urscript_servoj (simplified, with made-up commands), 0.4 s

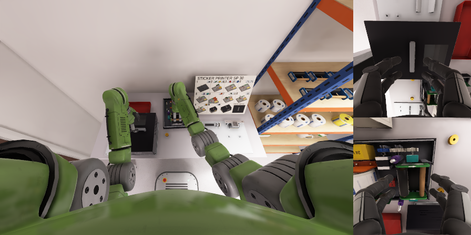R joints -23 17 27 58 135 128 -26, 540 -1 100, 0 0 -100, -100 -6 0, 80, tips 19 -47 147, 18 48 147, -18 48 147, -18 -48 147. L joints 10 -38 82 69 119 149 -70, 413 254 188, 0 0 -100, 100 0 0, 46, tips 18 31 147, 18 -31 146, -18 -31 147, -18 31 146. Torso joints 845. Base. Head 0 60. Camera 100 1 824, 50 0 -87, 0 -100 0
right: servoj([-0.4022, 0.2962, 0.4769, 1.0068, 2.3504, 2.2266, -0.4501])
right: rq_move(94)
right: set_thumb([0.019, -0.047, 0.147])
right: set_index([0.018, 0.048, 0.147])
right: set_middle([-0.018, 0.048, 0.147])
right: set_ring([-0.018, -0.048, 0.147])
left: servoj([0.1686, -0.6606, 1.4388, 1.1965, 2.0796, 2.5991, -1.2287])
left: rq_move(163)
left: set_thumb([0.018, 0.031, 0.147])
left: set_index([0.018, -0.031, 0.146])
left: set_middle([-0.018, -0.031, 0.147])
left: set_ring([-0.018, 0.031, 0.146])
set_torso([0.845])
set_base([0.000, 0.000, 0.0000])
set_head([0.0016, 1.0478])

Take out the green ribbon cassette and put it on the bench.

right: servoj([-0.4019, 0.3021, 0.4511, 1.0028, 2.3745, 2.1879, -0.4266])
right: rq_move(95)
right: set_ring([-0.018, -0.047, 0.147])
left: rq_move(161)
left: set_index([0.018, -0.032, 0.146])
left: set_middle([-0.018, -0.032, 0.146])
set_base([0.000, 0.000, 0.0001])
